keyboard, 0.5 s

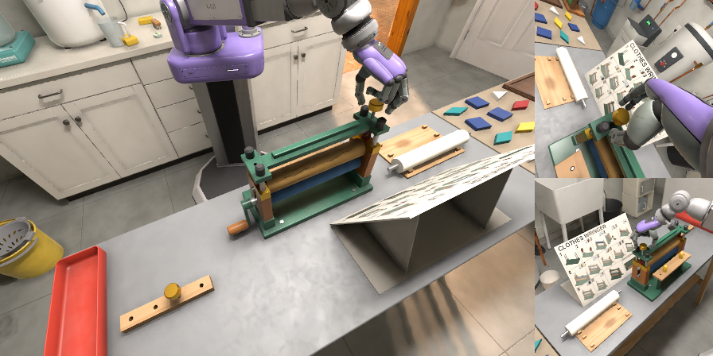R 220 317 475, 0 100 1, 85 0 -53, 46, tips 15 17 122, 23 78 123, 6 78 123, -9 31 78, -18 32 70. Base. Camera 586, -6 76 65, 100 7 0

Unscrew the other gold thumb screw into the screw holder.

> e36
